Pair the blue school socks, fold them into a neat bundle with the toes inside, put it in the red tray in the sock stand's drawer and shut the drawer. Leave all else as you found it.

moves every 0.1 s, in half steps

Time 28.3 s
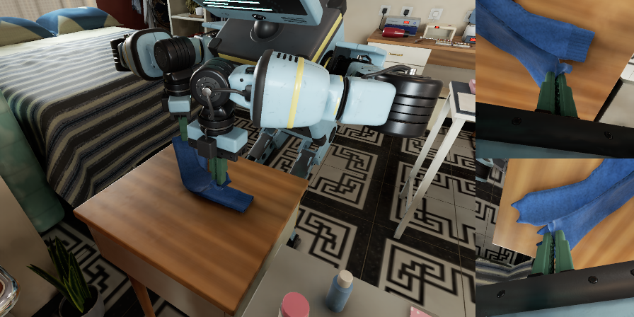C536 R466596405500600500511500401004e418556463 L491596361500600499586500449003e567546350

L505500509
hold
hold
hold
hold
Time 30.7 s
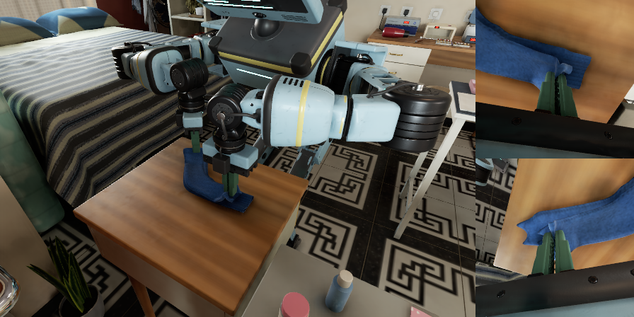C536 R472610409500600500512500401004e417562464 L496610365500600500586500449003e572552348

R506516503 L505514504
R505510502 L504510503
R504512503 L504512503
R503512501 L504512503
R503510501 L503512501
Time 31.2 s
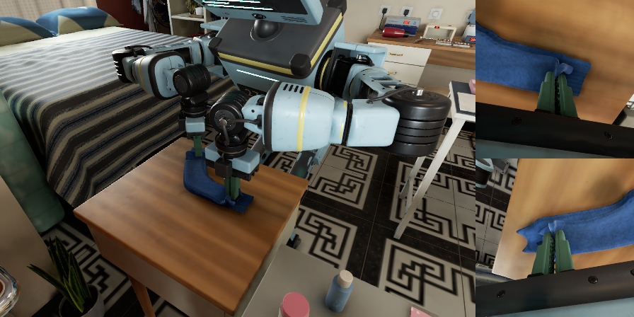C536 R473613410500600500512500401004e417564463 L497613366500600500586500449003e572553348

R503508501 L503510501
R501506502
hold
hold
hold
R502504499 L501504502
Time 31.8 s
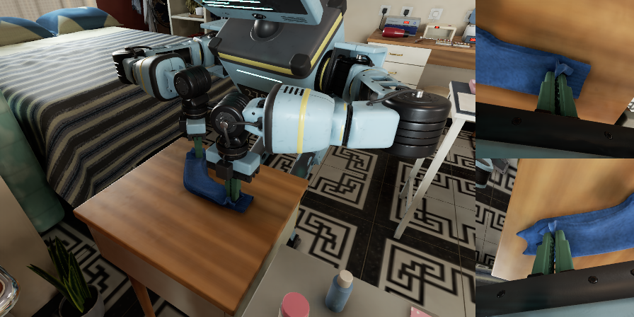C536 R473614410500600500512500401004e417565463 L498614366500600500586500449003e573554348

R502506499500500500504 L501506502500500500514
R501506502 L503506501500500500505
R502502504499500498508 L503502501
R500500504 L504500500500500500494
R498498505500500500506 L505500497500500500511
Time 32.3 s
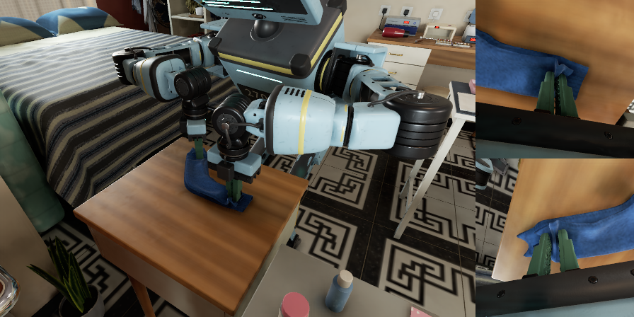C536 R473615411500600500512500401018e417566464 L499615366500600500586500449004e573554348

R499500507 L507500496
R500500509500500500506 L507500496500500500518
R500500509 L506500494
R499500507500500500506 L506502494500500500506
R498500505 L506502494
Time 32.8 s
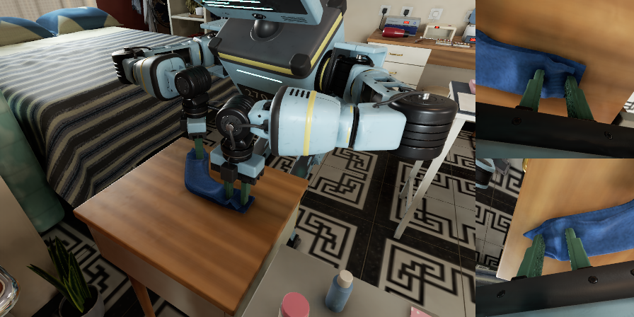C536 R473615413500600500512500401030e416566465 L500615365500600500586500449030e575555348

R497500506500500500506 L507500496500500500506
R498500505 L505500497
R500500504 L504500498
R499498503 L501498497
R498494501 L502494499
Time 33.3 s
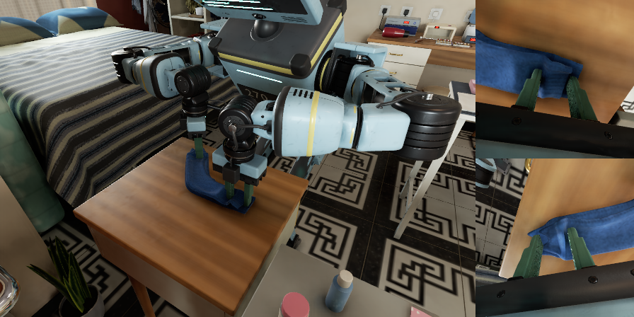C536 R473614414500600500512500401036e416566466 L501615364500600500586500449036e577555348

R500488500 L502490499
R500484500 L500484500
R500482500 L500480500
R498480501500500500505 L500480500500500500504
R494476506500496500500 L504478498
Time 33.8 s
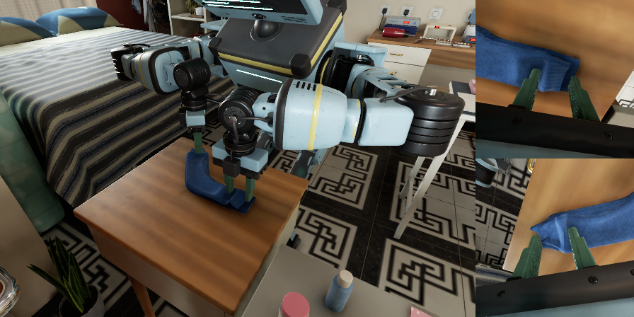C536 R472610414500600500512500401041e416563466 L502610364500600500586500449040e577553348

R488474511500492500507 L508474498500500500505
R477470520500492500500 L514470497
R467466527500492500505 L519466494502500499505
R460462535500490500500 L523464492e525478504
R460462535500490500500 L523462492e527480504
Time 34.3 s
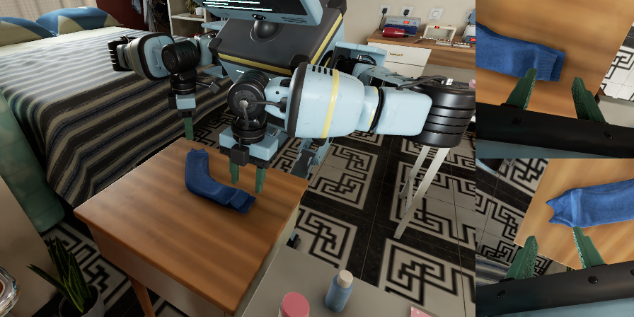C536 R465602420500600499520499402050e411560474 L506602363500600500586500449050e582549348

R474476523 L514476497
hold
R500500500503500501500
hold
L500500500
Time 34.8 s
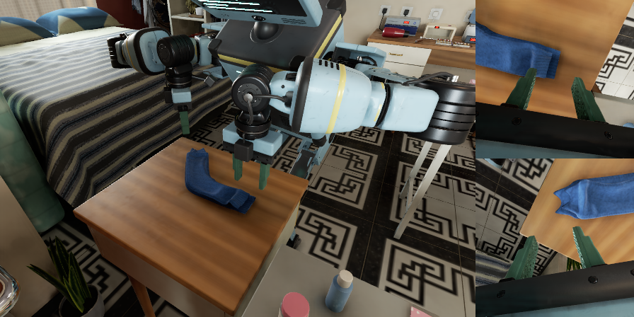C536 R462598423500600500522500402050e409558477 L507599362500600500586500449050e583548349

R502502499500502500503
R513510486500504500500
R524518473500506500493
R527520470500508500500
R524520473500510500500e518500470
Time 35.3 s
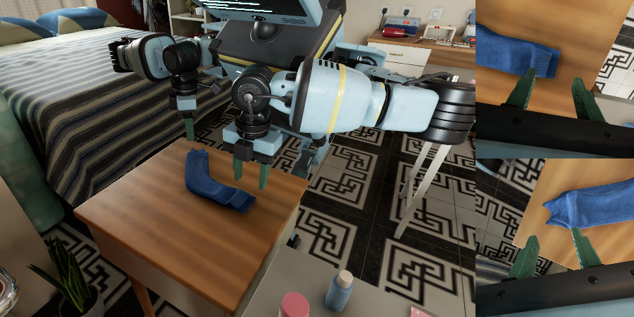C536 R467602418500600500517500401046e412560472 L507599362500600500586500449050e583548349

R521520480500510500500
R516518484498508501500
R511518487500506500500
R507516492499504498503
R504516495
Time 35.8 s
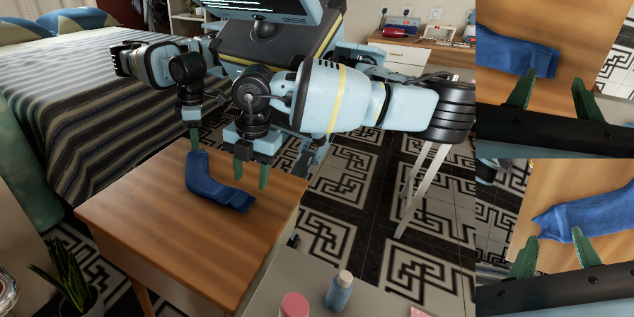C536 R470607414500600500511500401049e415561467 L507599362500600500586500449050e583548349

R503516496500500500497
R503514496500502500500
R503512496
R502508499
hold
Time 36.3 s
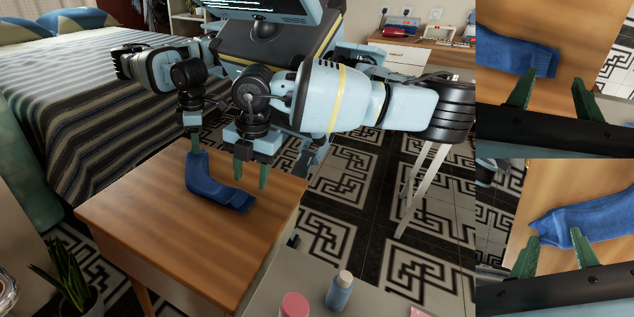C536 R471610414500600500510500400044e415563466 L507599362500600500586500449050e583548349

hold
hold
R499506498498500501500
R501512497496500500500
R501514497496500500500
R499514498496500500500
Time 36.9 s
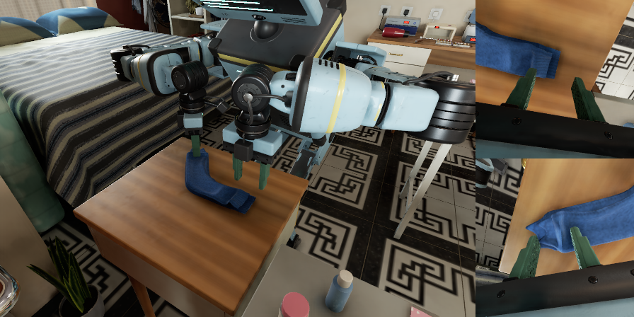C536 R471612413500600497510497401044e415564467 L507599362500600500586500449050e583548349

R501512497495500498500
R501510497495500498500
R500508500
R500508500
R500506500
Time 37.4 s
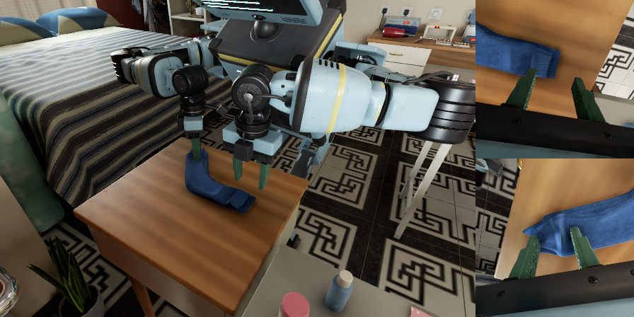C536 R471615413501600494510494401044e414566468 L507599362500600500586500449050e583548349

R500506500
hold
R500504500
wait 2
R499502498500500500496
R500502496500500500490
R500502496
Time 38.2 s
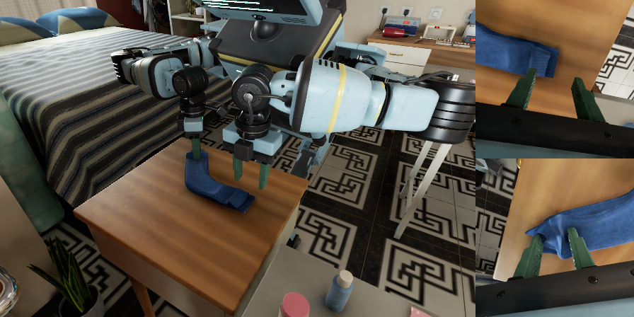C536 R471615413501600494510494401036e414567468 L507599362500600500586500449050e583548349

R502502495500500500497
R502502495
R500502496497500499496
R500502496
R500502496500500500496
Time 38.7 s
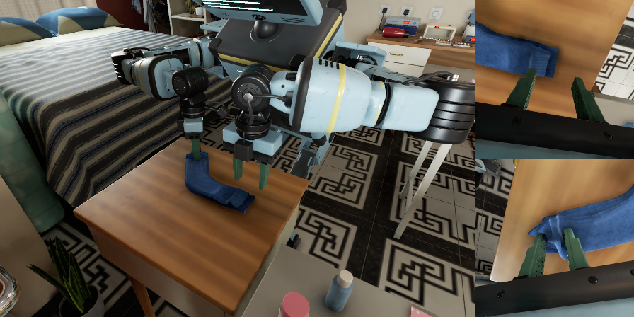C536 R471615411501600493510493401027e415567467 L507599362500600500586500449050e583548349

R501502493500500500500
R501502493498500501496
R502502495
R500502496499500498495
R500500496499500498500
